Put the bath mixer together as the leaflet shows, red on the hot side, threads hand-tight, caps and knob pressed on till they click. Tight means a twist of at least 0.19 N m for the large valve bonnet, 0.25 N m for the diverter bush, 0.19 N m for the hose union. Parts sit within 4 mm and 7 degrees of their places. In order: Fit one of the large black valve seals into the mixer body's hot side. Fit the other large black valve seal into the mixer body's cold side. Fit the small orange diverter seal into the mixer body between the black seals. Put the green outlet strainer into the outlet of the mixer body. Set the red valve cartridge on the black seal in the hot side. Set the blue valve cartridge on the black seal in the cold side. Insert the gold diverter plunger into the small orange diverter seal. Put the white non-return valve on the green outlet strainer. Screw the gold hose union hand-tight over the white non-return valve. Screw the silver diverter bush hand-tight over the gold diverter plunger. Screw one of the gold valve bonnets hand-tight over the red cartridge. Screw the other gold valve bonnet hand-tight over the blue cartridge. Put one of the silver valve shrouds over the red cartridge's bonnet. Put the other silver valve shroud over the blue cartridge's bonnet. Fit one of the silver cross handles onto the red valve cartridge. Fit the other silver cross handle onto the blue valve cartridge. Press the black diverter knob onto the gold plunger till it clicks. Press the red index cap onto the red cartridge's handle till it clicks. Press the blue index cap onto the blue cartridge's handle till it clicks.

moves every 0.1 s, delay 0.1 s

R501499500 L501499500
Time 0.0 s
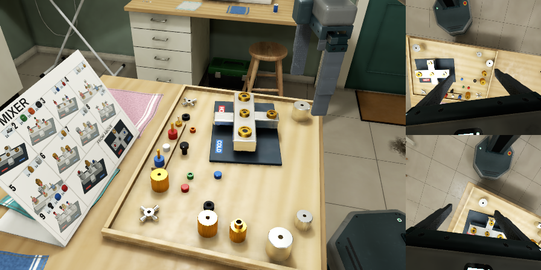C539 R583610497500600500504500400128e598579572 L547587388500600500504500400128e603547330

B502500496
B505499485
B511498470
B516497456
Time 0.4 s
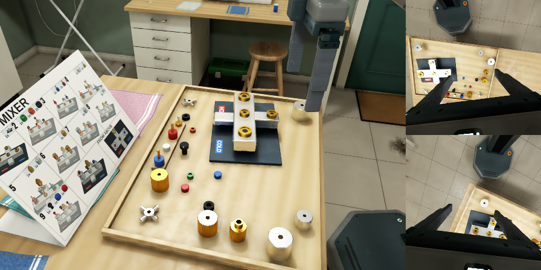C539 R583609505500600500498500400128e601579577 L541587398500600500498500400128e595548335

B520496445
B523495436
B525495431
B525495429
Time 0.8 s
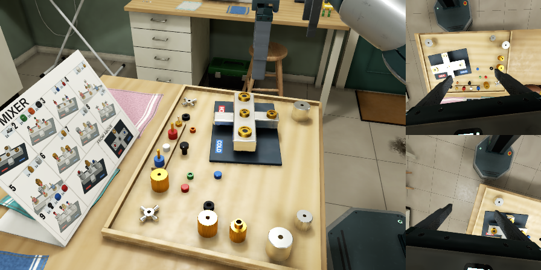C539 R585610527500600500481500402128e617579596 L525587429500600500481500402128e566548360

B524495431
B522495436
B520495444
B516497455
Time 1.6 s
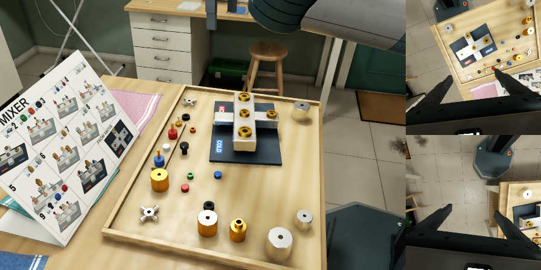C539 R596610557500600499457500410128e645579616 L513587478500600500457500410128e536547400

hold
hold
hold
hold
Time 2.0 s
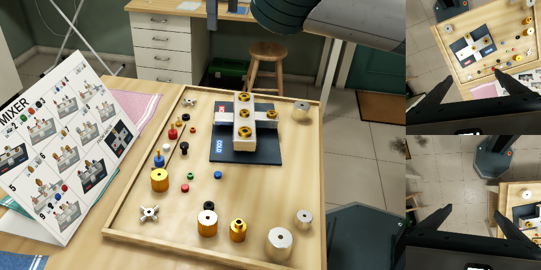C539 R596610557500600500457500410128e645579616 L513587477500600500457500410128e536548400

hold
hold
hold
hold
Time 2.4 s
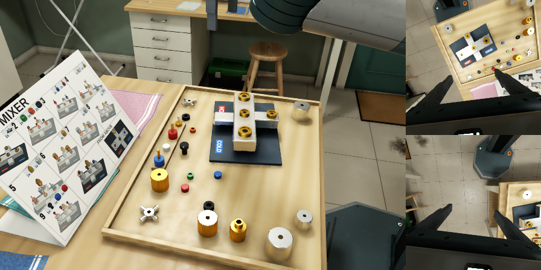C539 R596610557500600500457500410128e645579616 L513587477500600500457500410128e536547400

hold
L493512501500507500500e500500502
L484527503500516500500e500500502
L474545503500526500500e496513505
L468557503501534501461e492528507
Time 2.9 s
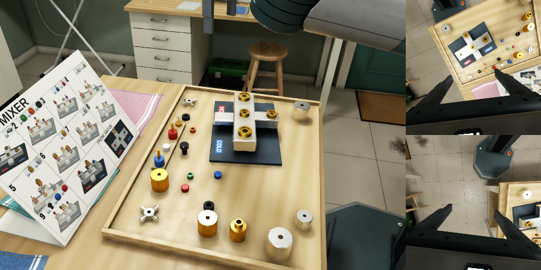C539 R596610557500600500457500410128e645579616 L510593478500600500447500415128e535548400

L467568504501538501500e491538508
L469572504501540501460e491541511
L474573503500540501461e493540511
L478571502500541501469
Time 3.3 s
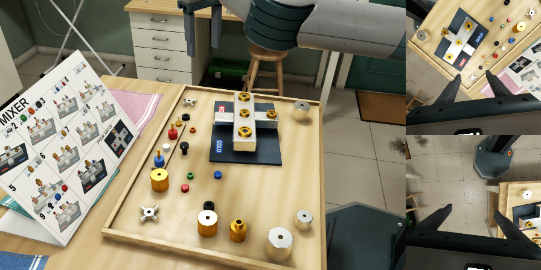C539 R596610557500600500457500410128e645579616 L498617480501600500415501448059e533562403

L478572501500541501500
L478573502501540501500
L482574503501536501500e499541514
L489572503501531501500e500539514
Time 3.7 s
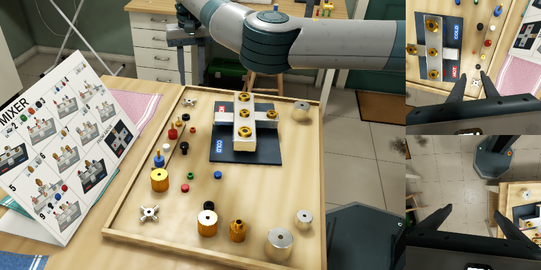C539 R596610557500600500457500410128e645579616 L489646481501600500400501500042e531576407

L494561502500520502500e501532512
L496546500500510502500e501526510
L498526499e501516506
L500511499e500508505
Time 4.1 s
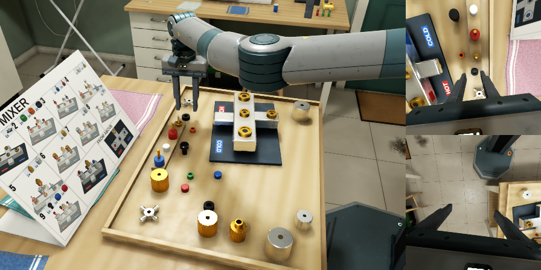C539 R596610557500600500457500410128e645579616 L487664482500600500402500518042e532585410

hold
hold
hold
hold
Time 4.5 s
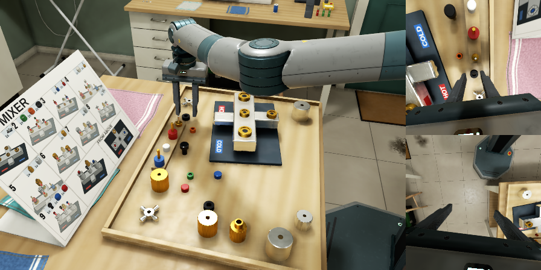C539 R596610557500600500457500410128e645579616 L487665482500600500402500518042e532585409

hold
L501498499
hold
L502498499
L502498499
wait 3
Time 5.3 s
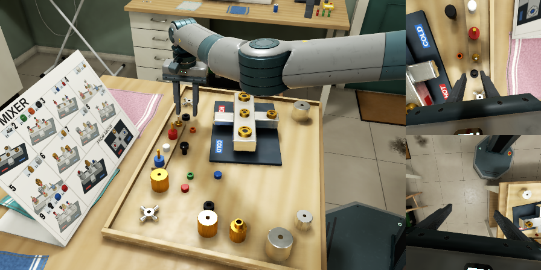C539 R596610557500600500457500410128e645579616 L487665482500600500402500518042e532585409

L500506499
L499512499500500499500
L499512499
L500506500500500500476
hold
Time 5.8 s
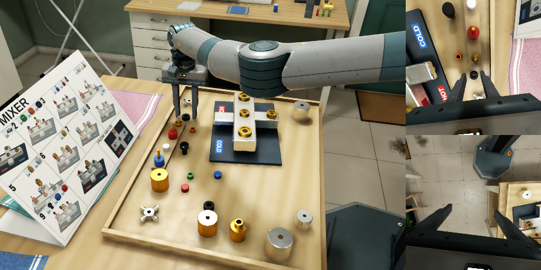C539 R596610557500600500457500410128e645579616 L487668482500600500402500518034e532587410

hold
L501499499
hold
L500500499500500500493
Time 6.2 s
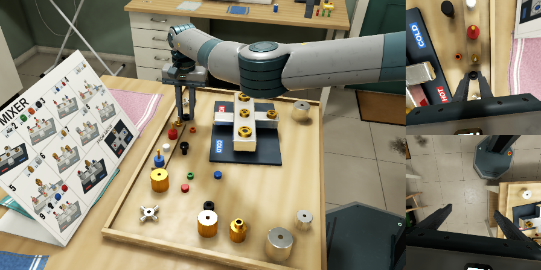C539 R596610557500600500457500410128e645579616 L487668482500600500402500518025e532587410

L501499500500500500504
hold
hold
hold
L507485500
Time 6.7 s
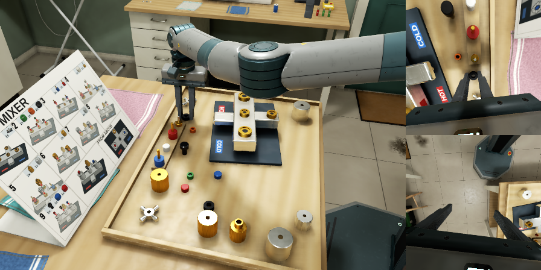C539 R596610557500600500457500410128e645579616 L487668482500600500402500518025e532587410

L516470501
L535458503e499479485
L555456506e499475484
L569460508
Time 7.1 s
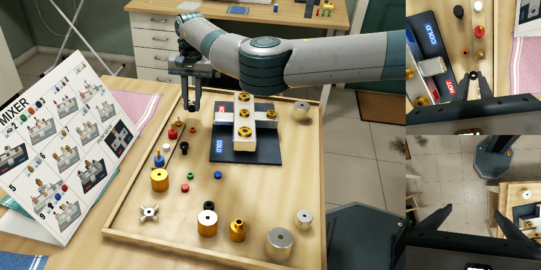C539 R596610557500600500457500410128e645579616 L497657483499600500402499518025e532581404

L575466509
L576474509
L573482510
L559494508
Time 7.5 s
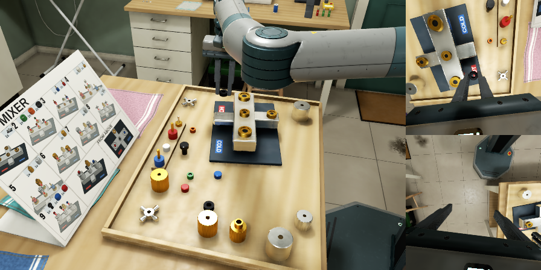C539 R596610557500600500457500410128e645579616 L525646486499600500402499518025e532576401

L542504505
L523507503
hold
L503501500
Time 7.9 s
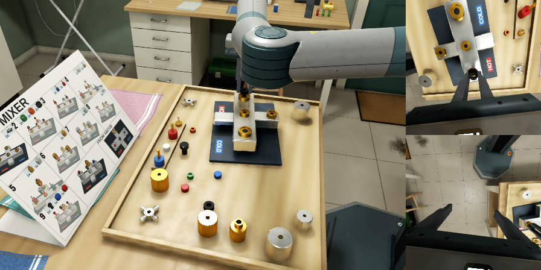C539 R596610557500600500457500410128e645579616 L533648487500600500402500518025e532577402

hold
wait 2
L501500499
L501502498
L500503498
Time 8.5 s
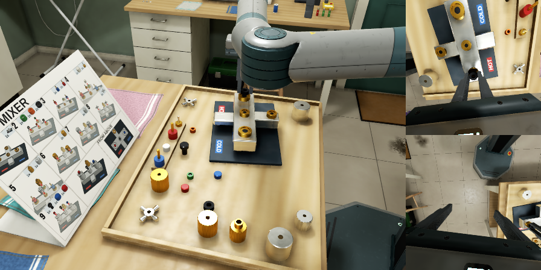C539 R596610557500600500457500410128e645579616 L533649487500600500402500518025e532577402

L500504498
L500504499
L501504499
L501503499e500500500
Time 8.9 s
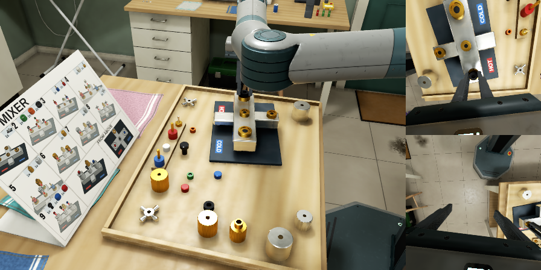C539 R596610557500600500457500410128e645579616 L533650487500600500402500518025e532578402

Le500500500
hold
L501500499
hold
hold
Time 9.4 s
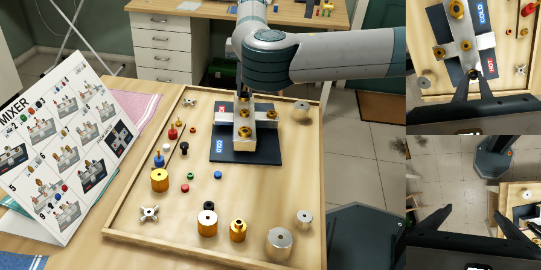C539 R596610557500600500457500410128e645579616 L533651487500600500402500518025e532578402

L501500499500500500517
hold
hold
hold
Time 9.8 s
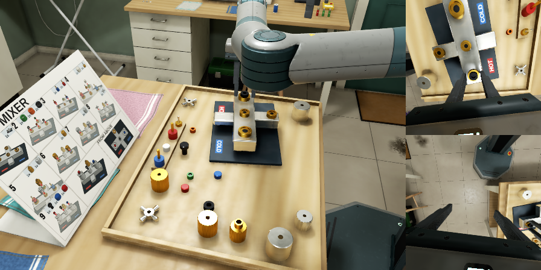C539 R596610557500600500457500410128e645579616 L533651487500600500402500518042e532578402

L501491498
L500478495
L496470482
L490472462
L485480443e510489446
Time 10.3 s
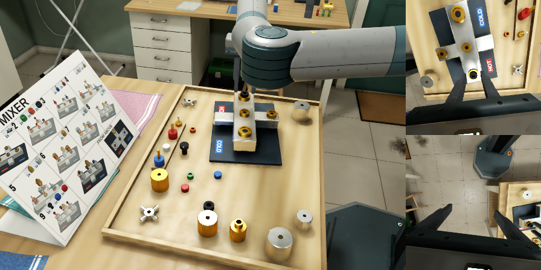C539 R596610557500600500457500410128e645579616 L532643481500600500402500518042e532574396

L481489430e515493436
L480496425e519498434
L481498423e524501433
L481501422e527503437
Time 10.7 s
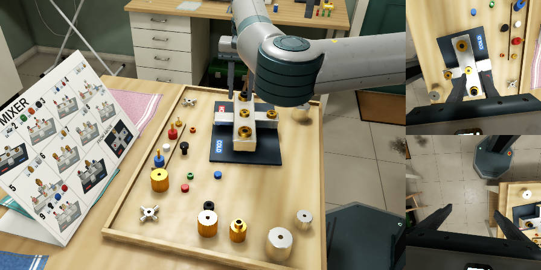C539 R596609557500600500457500410128e645579616 L525640460500600500402500518042e539572372

L480505422e530506439
L478506423e531505446
L478508425e531505451
L478509427e531504457
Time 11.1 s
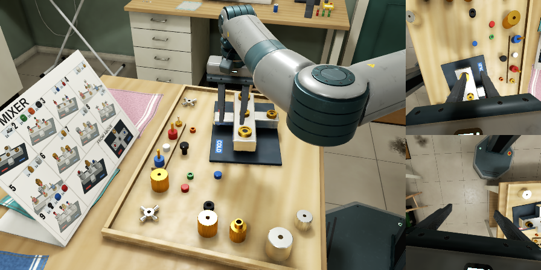C539 R596610557500600500457500410128e645579616 L517642432500600501402500518042e550574351

L479508427
L479512427
L479518428
L481526435
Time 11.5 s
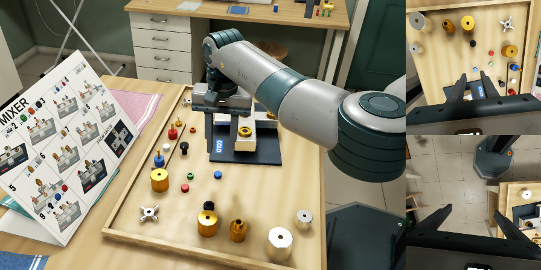C539 R596610557500600500457500410128e645579616 L508646406501600501402500518042e561576337

L486532448
L492537465
L498537483
L501529494
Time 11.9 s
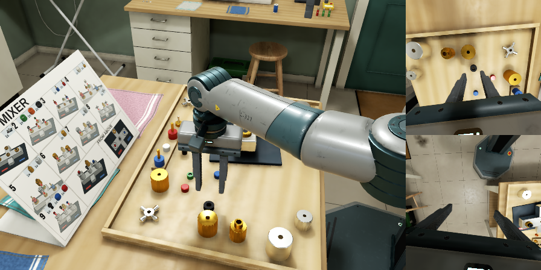C539 R596610556500600500457500410128e645579616 L503658389501600500402501518042e566579332

L501516500
hold
hold
hold
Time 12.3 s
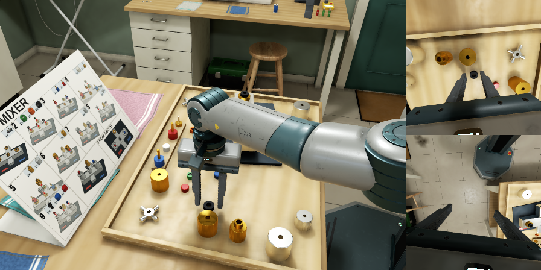C539 R596610557500600500457500410128e645579616 L503664389500600500402500518042e565580332

hold
hold
hold
L502498501
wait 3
L500507502
L500514503e493500506
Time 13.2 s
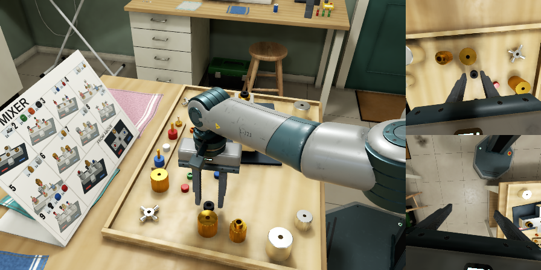C539 R596610557500600500457500410128e644579616 L503665389500600500402500518042e565580333

L500513503e494502506
Le496501504
L501501501
hold
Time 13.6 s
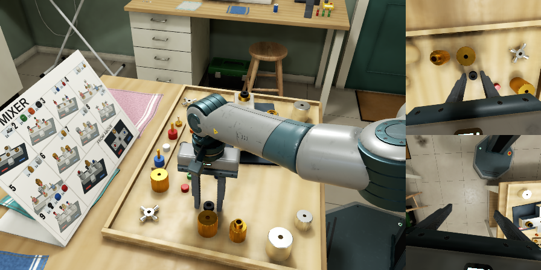C539 R596610557500600500457500410128e645579616 L503669389500600500402500518042e564581334

hold
L501498500500500500476
L501499501
hold
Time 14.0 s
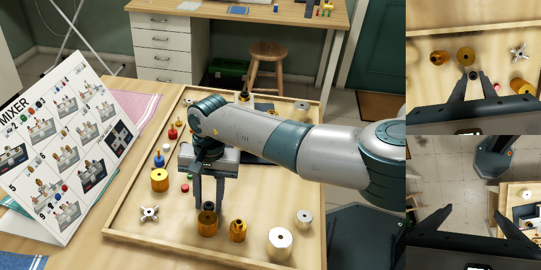C539 R596610557500600500457500410128e645579616 L503669389500600500402500518025e564581334

hold
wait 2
L505485506500500500504
L510472514
L518463531
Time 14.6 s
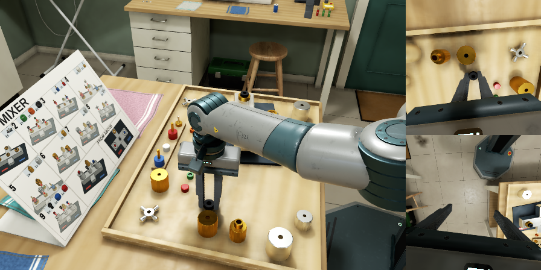C539 R596610557500600500457500410128e645579616 L504663392500600500402500518025e564580333

L525462547
L530467558e481493518
L531471562e477492523
L532477565e473493529
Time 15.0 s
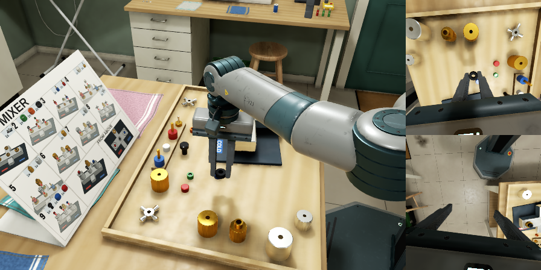C539 R596610557500600500457500410128e645579616 L515652412499600500402500518025e560577338

L532481567e469496537
L533486568e467497542
L532491567e468498544
L527497554
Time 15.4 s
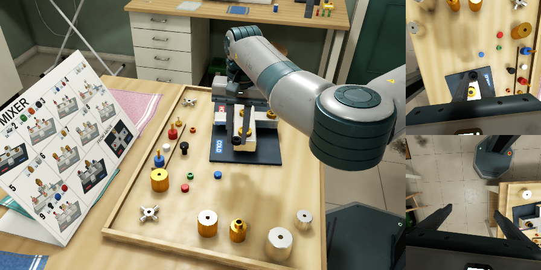C539 R596610557500600500457500410128e644579616 L524648433500600500402500518025e549576352

L520503538
L512504521
hold
hold
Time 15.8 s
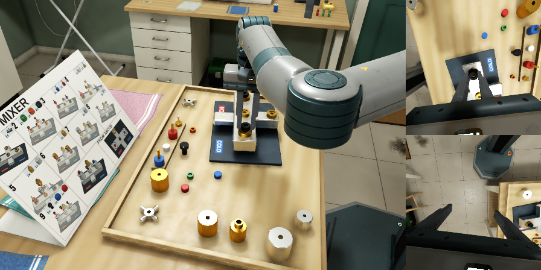C539 R596610557500600500457500410128e644579616 L530649443500600500402500518025e544577359

hold
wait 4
L501500499
hold
hold
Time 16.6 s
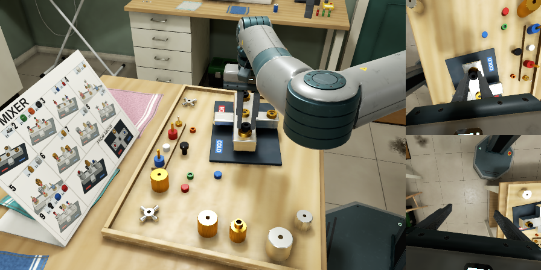C539 R596610557500600500457500410128e645579616 L530649443500600500402500518025e545577359

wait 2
L500499499
L499500498
L500502498
L501505498
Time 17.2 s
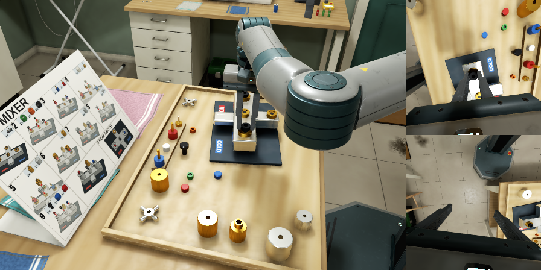C539 R596610557500600500457500410128e645579616 L529649442500600500402500518025e545577359

L501504499
L501503500
hold
hold
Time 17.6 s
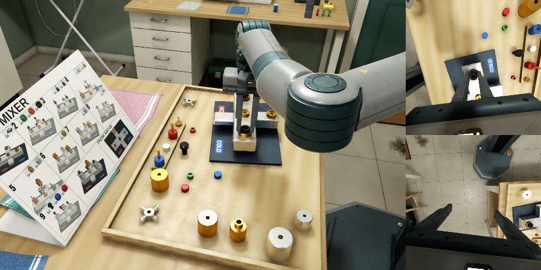C539 R596610557500600500457500410128e645579616 L529651442500600500402500518025e545578359

L501500501500500500517
hold
hold
hold
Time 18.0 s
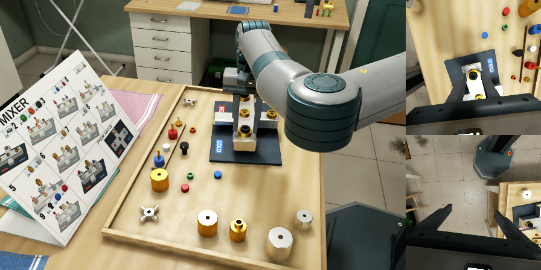C539 R596610557500600500457500410128e645579616 L529651442500600500402500518042e545578359

L500493500500499500500
L498481501500497500500
L489476506500488501500
L474482515500473500500
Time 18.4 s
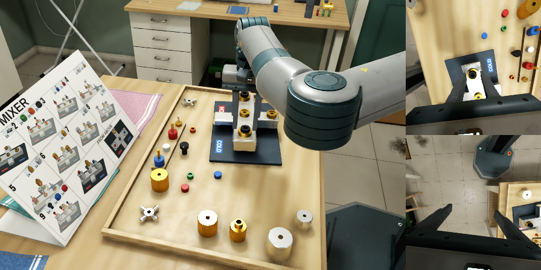C539 R596610557500600500457500410128e645579616 L527646443500600500400500509042e544576360

L460493523500458500496e483497531
L451502528500449500500e481499538
L449510530500446501496e482502542
L450517531500445501500
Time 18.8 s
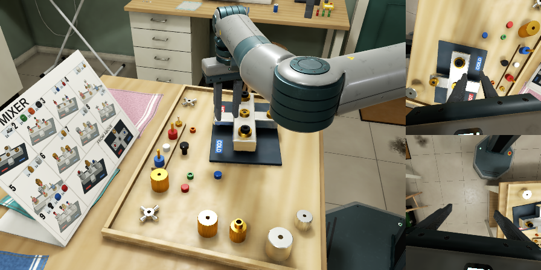C539 R596610557500600500457500410128e644579616 L509647454501600500413501451034e539575371

L453525530500445501500
L455532528500445501500
L463536523500451501500
L476536515500464501500
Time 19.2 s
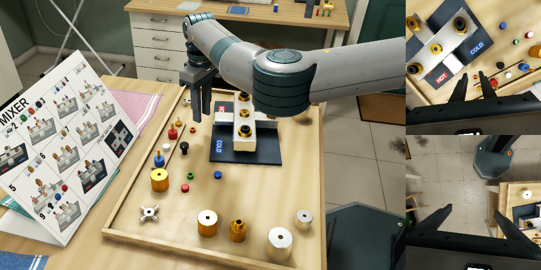C539 R596610557500600500457500410128e645579616 L496656462501600500454501411034e534581387

L488529507500479502500
L496517502500490502500
hold
hold
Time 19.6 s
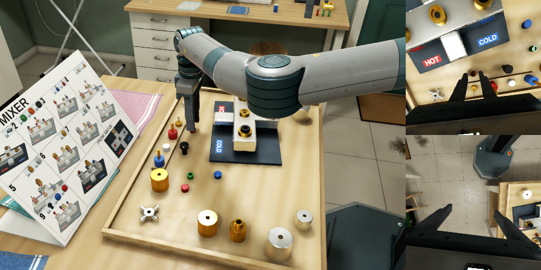C539 R596610557500600500457500410128e645579616 L492664464500600500472500404034e534585390

hold
hold
L501504500e499500504
L501508500
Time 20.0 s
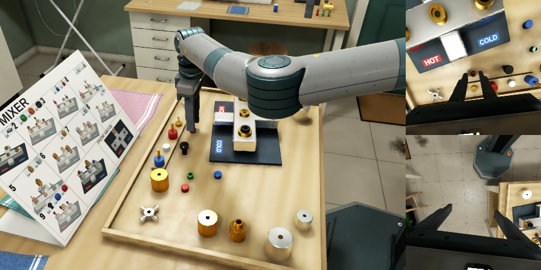C539 R596610557500600500457500410128e645579616 L493665464500600500472500404034e534585390

L501510500
L501508500
L501505500
hold
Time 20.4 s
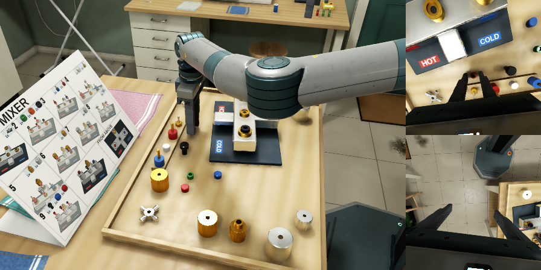C539 R596610557500600500457500410128e644579616 L492668465500600500472500404034e534586391

hold
L501499500500500500476
hold
L501500500
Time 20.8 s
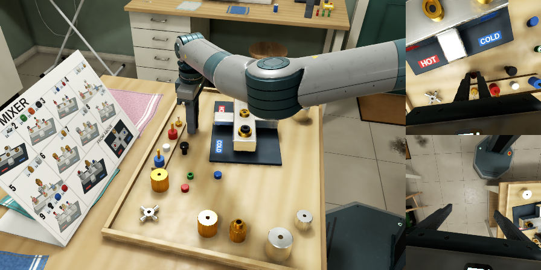C539 R596610557500600500457500410128e644579616 L492668465500600500472500404017e534586391

hold
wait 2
L503484500500500500504
L507467500
L520451500
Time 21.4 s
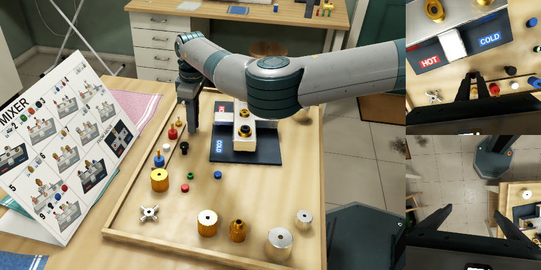C539 R596610557500600500457500410128e644579616 L494662465500600500472500404017e534585390

L536446500e502473485
L552452501
L563462501
L570476501
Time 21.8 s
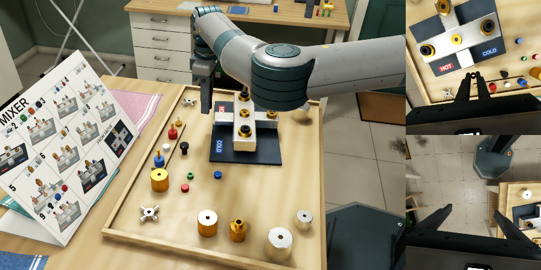C539 R596610557500600500457500410128e645579616 L508647465499600500472500404017e535576384

L571488499
L558502498
L541512498e501506497
L522513499e500506500
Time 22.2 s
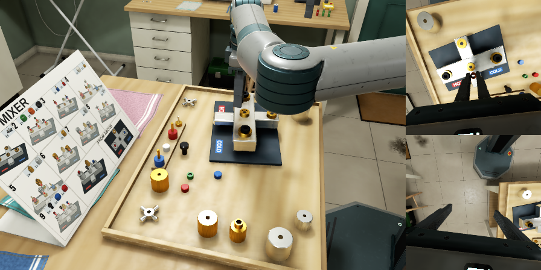C539 R596610557500600500457500410128e644579616 L529646464499600500472500404017e536576380

Le500503500
L504502500
hold
hold
